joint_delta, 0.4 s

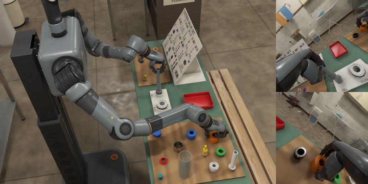R joints 31 31 -35 67 25 -47 33, 694 -269 40, 0 0 -100, 100 -2 0, 49, tips 17 13 123, 26 78 125, 6 78 125, -13 40 67. L joints 13 26 -42 127 -2 -96 54, 480 95 192, 0 1 -100, -100 -9 0, 11, tips 17 -33 123, 25 -63 124, 6 -60 124, -13 -40 63. Torso joints 778. Base. Camera 282 -1166 1310, 4 71 -70, 99 -14 -8

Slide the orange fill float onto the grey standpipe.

R501499500497501501499482t501521497i499490499m500491498r500500495 L508646593530875710098489t505464481i498519493m500518491r500500496 B500500500
